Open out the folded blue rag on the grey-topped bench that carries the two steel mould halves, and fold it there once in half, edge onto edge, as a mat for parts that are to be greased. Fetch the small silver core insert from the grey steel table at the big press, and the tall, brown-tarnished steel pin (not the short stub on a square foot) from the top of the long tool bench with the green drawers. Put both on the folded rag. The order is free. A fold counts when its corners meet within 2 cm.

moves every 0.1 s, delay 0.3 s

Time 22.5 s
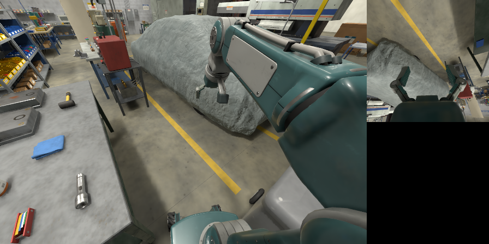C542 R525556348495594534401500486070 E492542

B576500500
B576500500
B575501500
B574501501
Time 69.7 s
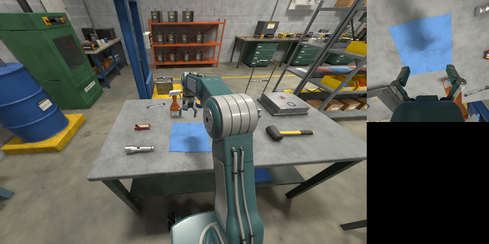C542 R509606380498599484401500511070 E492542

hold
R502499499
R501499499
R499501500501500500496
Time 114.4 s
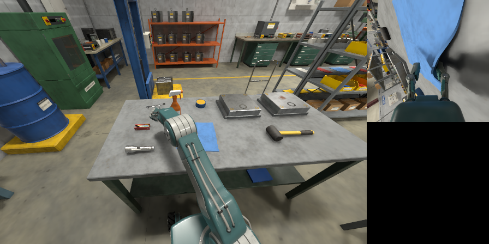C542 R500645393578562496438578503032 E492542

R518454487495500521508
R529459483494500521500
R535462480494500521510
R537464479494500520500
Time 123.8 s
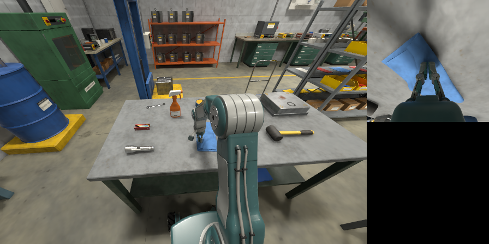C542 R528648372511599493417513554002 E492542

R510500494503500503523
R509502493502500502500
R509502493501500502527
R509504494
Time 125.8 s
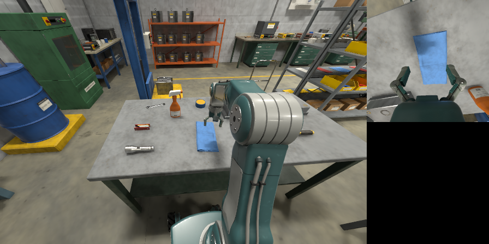C542 R542613372500598481400502507070 E492542

hold
R495482491506500501500
R490466482511499501500
R487457478514498501500
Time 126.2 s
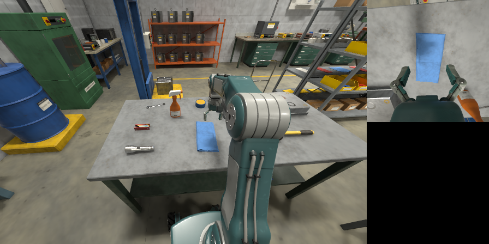C542 R542607374501597476400500493070 E492542

R487459479513498502497
R488459478513499502500
R488459478513499502496
R487459479513498501500
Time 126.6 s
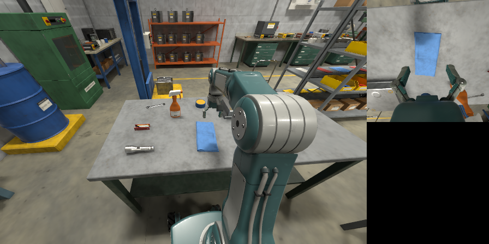C542 R538596369501599489400500491070 E492542

R488459479513498501500
R488459479513499502500
R488459478513499502500
R488459479513499502500
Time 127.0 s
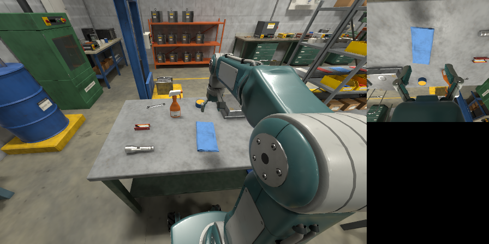C542 R533579360498600508401499489065 E492542

R489461480512499502497
R494475487507499501500
hold
R501499500500500500500
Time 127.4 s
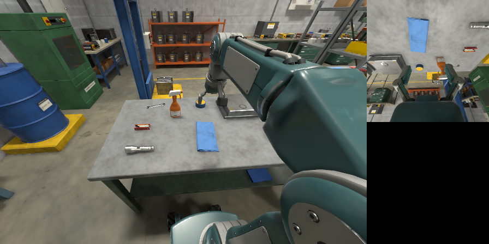C542 R527562351496596528401499487065 E492542

hold
hold
hold
hold
hold
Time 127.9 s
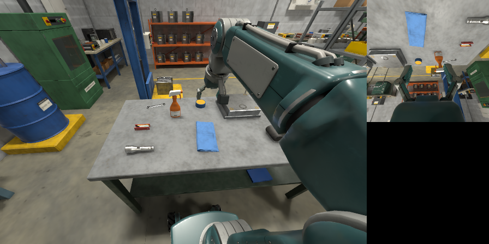C542 R525556348495594534401500486062 E492542

R502499500
hold
R501498500
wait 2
B500500501
B497502506
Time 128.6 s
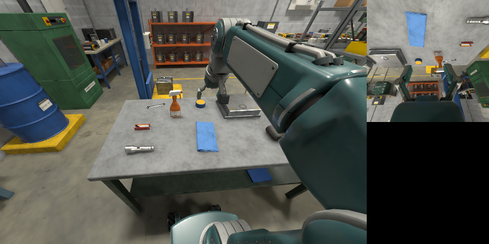C542 R525556348495594534401499486062 E492542

B491505515
R500499499 B484509525
B478513535
B473516545
B468518554
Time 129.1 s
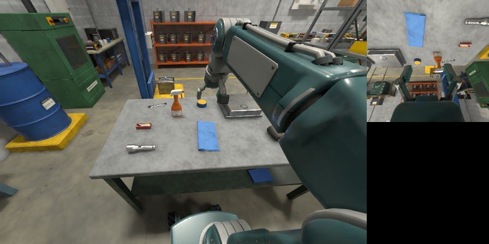C542 R525556348495594534401499486062 E492542

B463519562
B458521569
B455523574
B453524578
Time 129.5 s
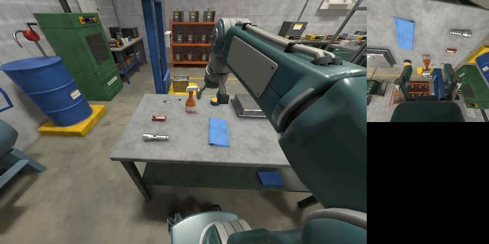C542 R525556348495594534401499486062 E492542

B452524580
B451525581
B451525580
B452524578
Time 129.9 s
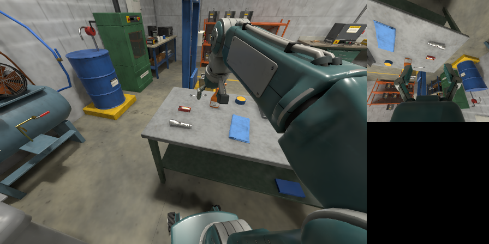C542 R525556348495594534401500486062 E492542

B455523575
B458522570
B462520564
B466518556
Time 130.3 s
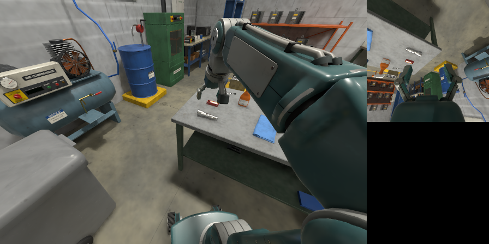C542 R526556348495594534401500486062 E492542

B472515548
B477513539
B484509529
B490506518
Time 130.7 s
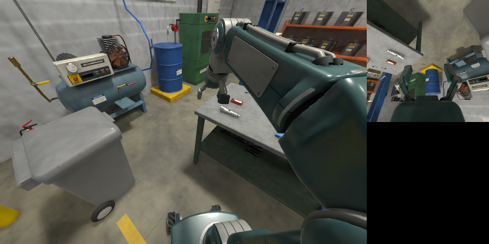C542 R526556348495594534401500486062 E492542

hold
B500501504
B503502509
B505505517
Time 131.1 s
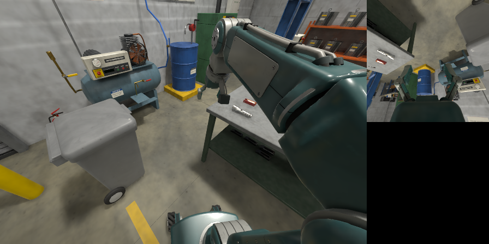C542 R526556348495594534401500486062 E492542

B506507525
B508509533
B509510539
B511512545
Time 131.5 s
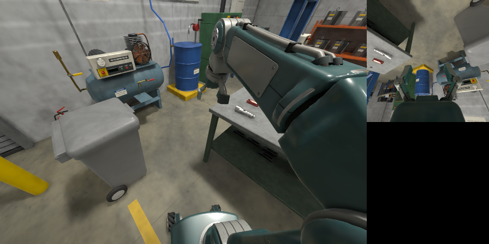C542 R525556348495594534401499486062 E492542

B512513552
B514515558
B515516563
B516518568
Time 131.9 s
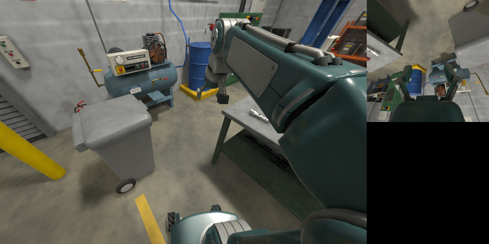C542 R525556348495594534401499486062 E492542

B516519572
B517520576
B518521579
B519521582
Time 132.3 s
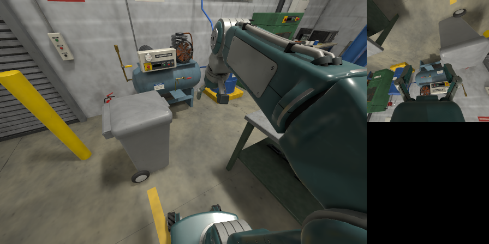C542 R525556348495594534401499486062 E492542

B519522583
B519522585
B519523585
B519523585
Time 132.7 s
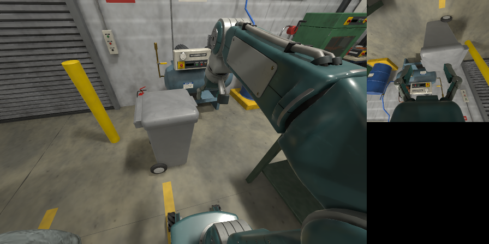C542 R525556348495594534401500486062 E492542

B519522584
B519521583
B519521580
B518520577
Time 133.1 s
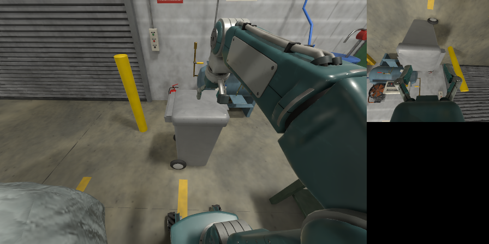C542 R525556348495594534401500486062 E492542

B517520574
B516518570
B515517566
B514516561
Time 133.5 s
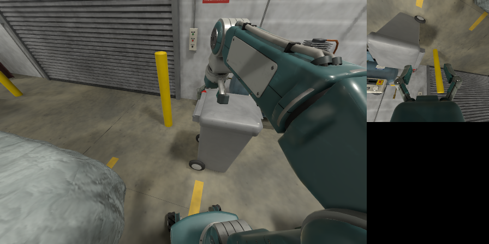C542 R525556348495594534401500486062 E492542

B513514555
B512512549
B510511543
B509509536
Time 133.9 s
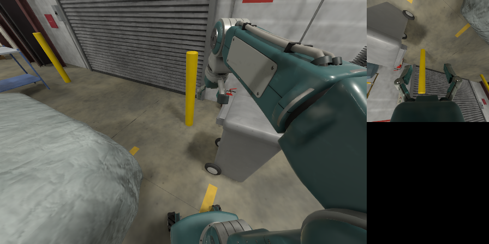C542 R525556348495594534401500486062 E492542

B507507529
B505505522
B503504515
hold
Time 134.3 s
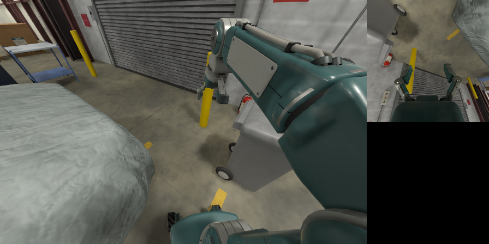C542 R525556348495594534401500486062 E492542

hold
hold
hold
B503500500
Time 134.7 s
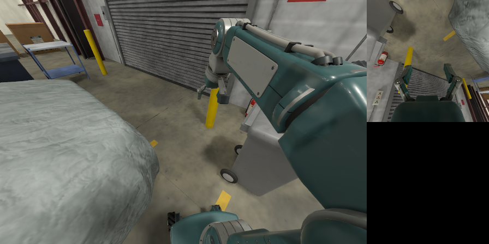C542 R526556348495594534401500486062 E492542

B507500500
B512500500
B516500500
B521500500
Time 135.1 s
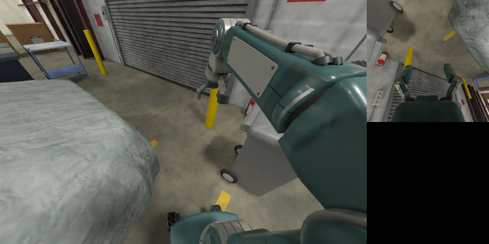C542 R525556348495594534401500486062 E492542

B525500499
B529500499
B533500499
B537500499
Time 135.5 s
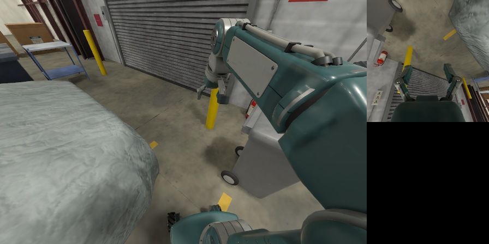C542 R525556348495594534401500486062 E492542

B541500499
B544500499
B548500499
B551499499
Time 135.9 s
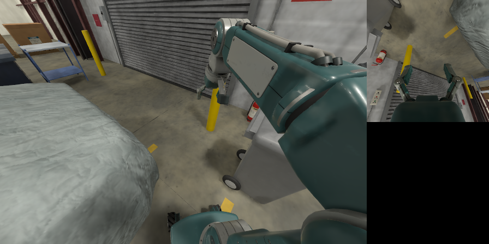C542 R525556348495594534401500486062 E492542

B555499498
B558499498
B561500498
B563500498
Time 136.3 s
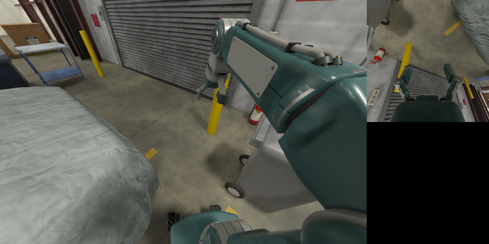C542 R525556348495594534401500486062 E492542

B566500498
B568500499
B570500499
B571499498
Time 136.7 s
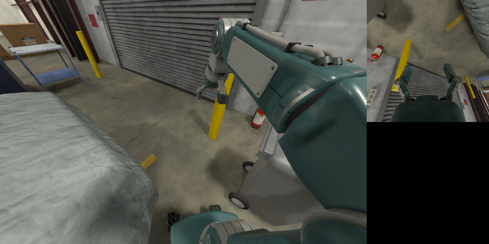C542 R525556348495594534401499486062 E492542

B573499498
B575499498
B575500498
B576500498
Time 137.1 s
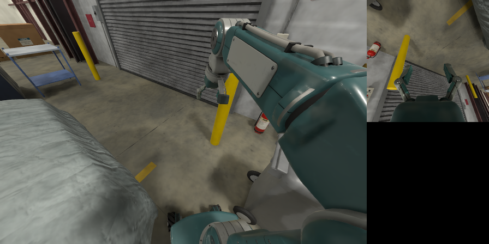C542 R525556348495594534401500486062 E492542

B577500498
B577499498
B576499498
B576499498
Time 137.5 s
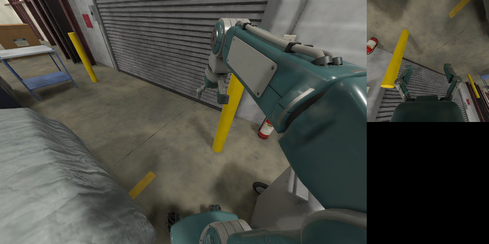C542 R525556348495594534401499486062 E492542

B576500498
B575500498
B573500498
B572499498
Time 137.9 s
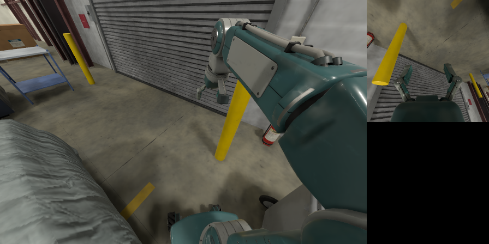C542 R525556348495594534401499486062 E492542

B571499498
B570499498
B567500498
B565500498
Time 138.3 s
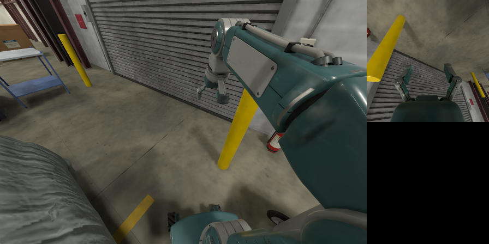C542 R525556348495594534401500486062 E492542

B562500498
B559500498
B556499499
B553499499
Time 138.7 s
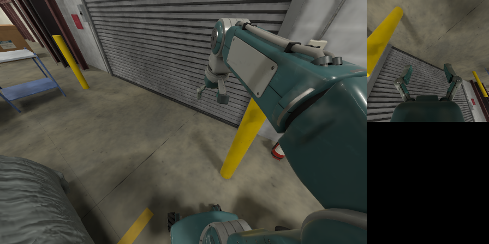C542 R525556348495594534401499486062 E492542

B550500499
B546500499
B543500499
B539500499
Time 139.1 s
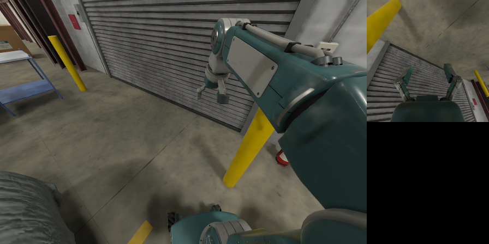C542 R525556348495594534401500486062 E492542

B535500499
B531500499
B527499499
B522499499
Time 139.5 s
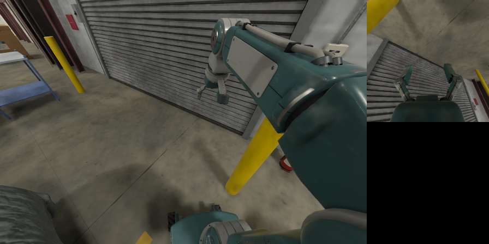C542 R525556348495594534401499486062 E492542

B518500499
B514500500
B510500500
hold
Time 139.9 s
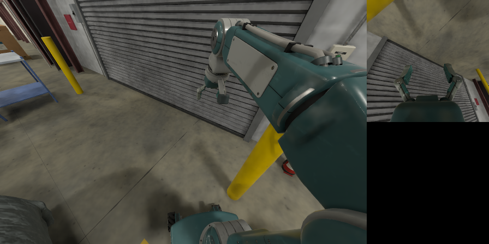C542 R525556348495594534401500486062 E492542

B502501501
B505501503
B511502506
B517503510
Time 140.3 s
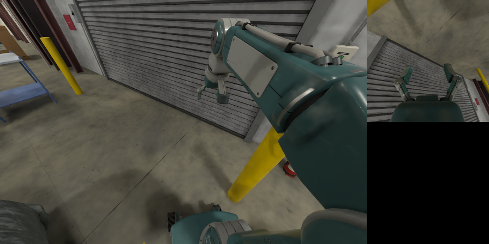C542 R525556348495594534401500486062 E492542

B522505514
B528506518
B534507522
B539508525
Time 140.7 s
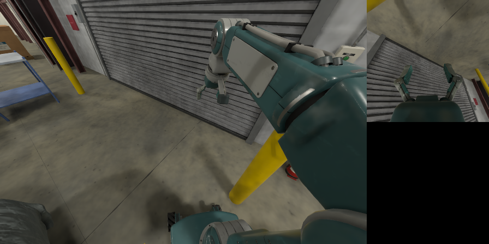C542 R525556348495594534401499486062 E492542

B543510527
B547511530
B551512533
B556512536
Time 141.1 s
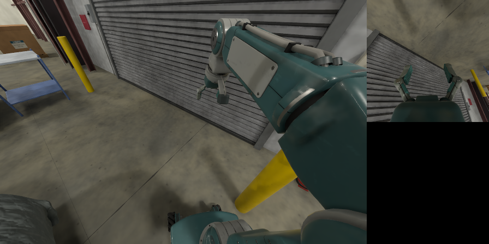C542 R525556348495594534401499486062 E492542

B560513538
B562515540
B565516542
B567516543
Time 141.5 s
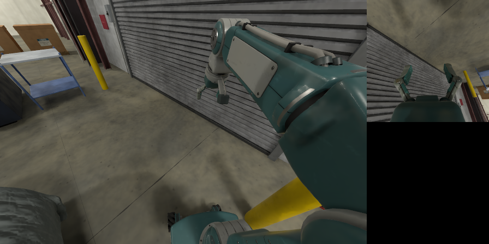C542 R525556348495594534401499486062 E492542

B570516545
B571517546
B572517546
B573517546
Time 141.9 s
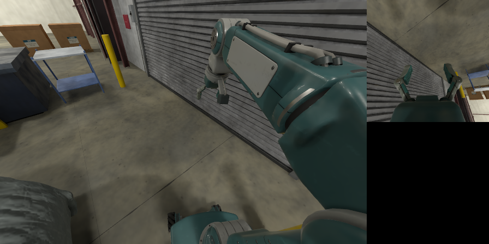C542 R525556348495594534401499486062 E492542

B573518547
B573518547
B572517546
B571517546
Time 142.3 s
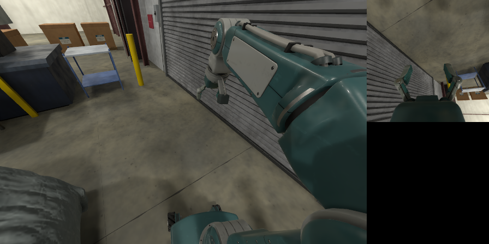C542 R525556348495594534401499486062 E492542

B569517545
B567516543
B565515542
B563514540
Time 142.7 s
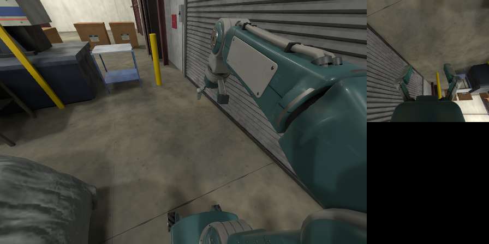C542 R525556348495594534401499486062 E492542

B559513538
B555513536
B551512533
B547511530
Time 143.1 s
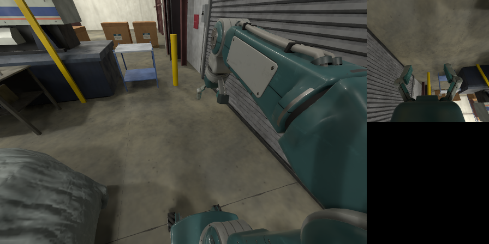C542 R525556348495594534401500486062 E492542

B543509527
B538508524
B532507521
B527506518
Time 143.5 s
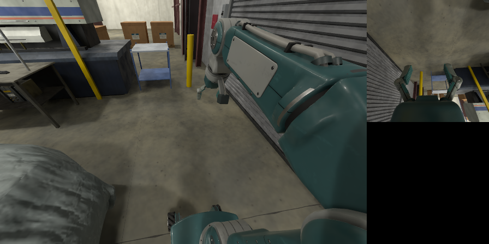C542 R525556348495594534401500486062 E492542

B522504514
B516503510
B510502507
B505501503
